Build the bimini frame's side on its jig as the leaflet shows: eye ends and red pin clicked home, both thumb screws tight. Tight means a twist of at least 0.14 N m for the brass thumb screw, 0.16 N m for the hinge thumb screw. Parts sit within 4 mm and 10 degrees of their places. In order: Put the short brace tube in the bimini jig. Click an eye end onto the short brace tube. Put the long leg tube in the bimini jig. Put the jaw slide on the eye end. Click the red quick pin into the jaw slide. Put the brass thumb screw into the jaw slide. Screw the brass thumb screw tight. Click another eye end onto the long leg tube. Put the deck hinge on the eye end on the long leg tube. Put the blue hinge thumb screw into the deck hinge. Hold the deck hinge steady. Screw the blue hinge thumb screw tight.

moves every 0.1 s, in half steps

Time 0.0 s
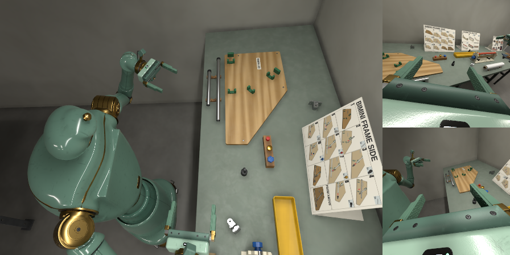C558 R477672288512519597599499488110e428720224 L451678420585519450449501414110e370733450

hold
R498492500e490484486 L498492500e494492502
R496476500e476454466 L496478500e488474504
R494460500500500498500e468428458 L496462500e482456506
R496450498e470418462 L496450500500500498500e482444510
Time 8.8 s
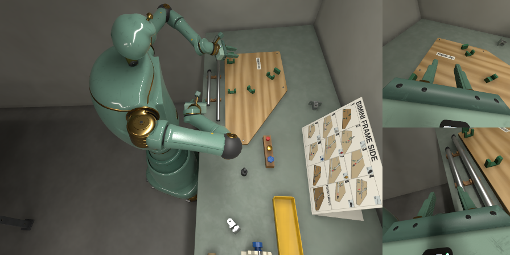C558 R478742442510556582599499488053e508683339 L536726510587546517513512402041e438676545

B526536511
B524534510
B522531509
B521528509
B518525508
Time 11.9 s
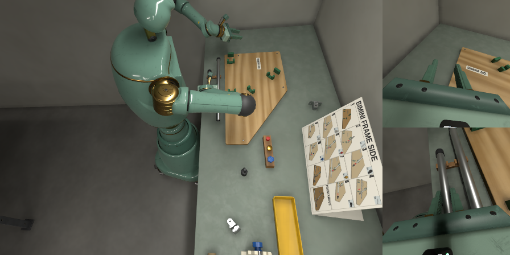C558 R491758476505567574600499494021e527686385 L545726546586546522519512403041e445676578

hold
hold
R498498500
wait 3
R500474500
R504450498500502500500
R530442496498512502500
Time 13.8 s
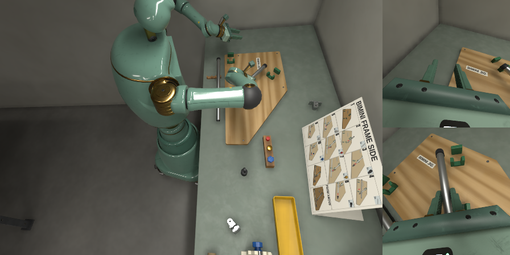C558 R555744472553569549569499427021e530669382 L545726546586546522519512403041e446676578

R576514491504526496500
R550510495502518496500
R528508498502512496500
R512504500
hold
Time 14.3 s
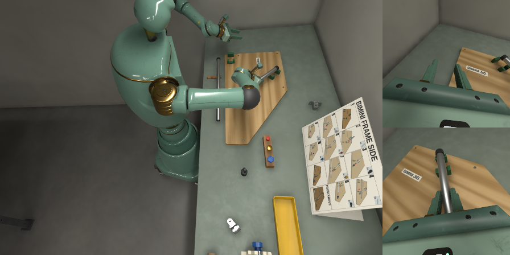C558 R566747471560567544559500419021e530673385 L545726546586546522519512403041e446676578

hold
hold
hold
R494514498
R492530496
R494532498500500500500
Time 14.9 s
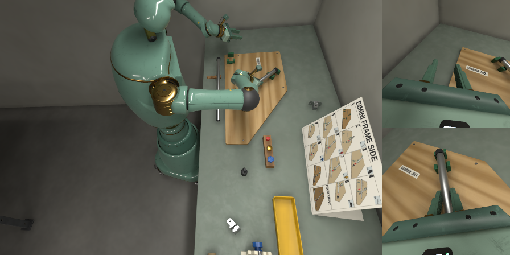C558 R565751471560567544559500419021e530676385 L545726546586546522519512403041e445676578

R496528498
R502518502
R504510504
R504502502
hold
hold
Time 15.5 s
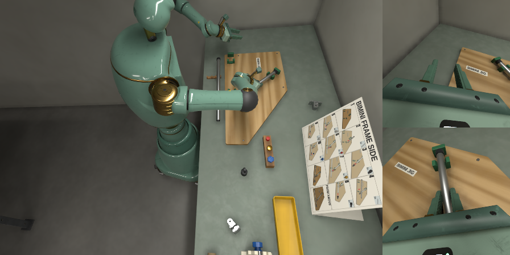C558 R565755471560567544559499419021e529679386 L545726546586546522519512403041e445675578

R500502500500500500521
hold
R498500500
hold
hold
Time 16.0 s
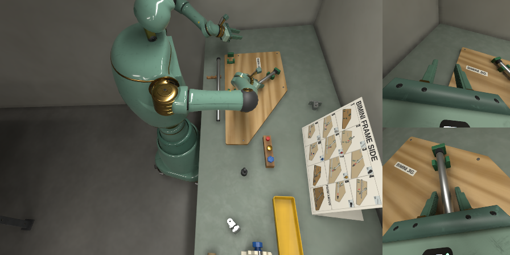C558 R565755471560567544559499419042e529679386 L545726546586546522519512403041e446676578

hold
R498476498
R494452490
R486440468508500500500
R479440442518498498500
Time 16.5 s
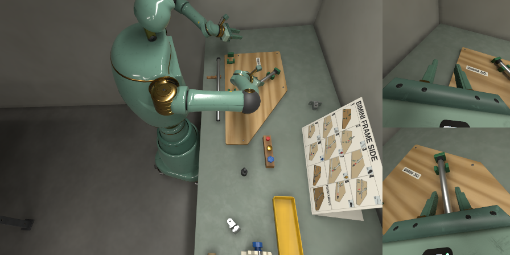C558 R563745467560565547559503420042e530674380 L545726547586546522519512402041e445675578

R475448416526496498500
R475456400532494498504
R471462392534496496500
R469464388532498494500
R469468386526504486503
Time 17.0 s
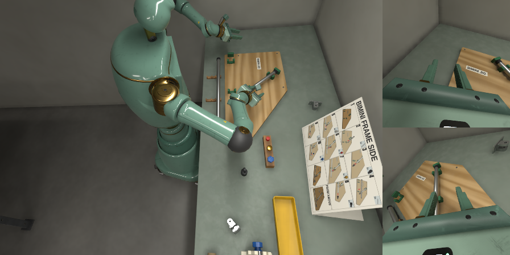C558 R556733439561547564562522425049e517676342 L545726546586546522519512402041e445676578

R467476384518512476510e401522389
R469484380508522470500
R471490378502528468500
R467496378496532470500
R463504378492534474500
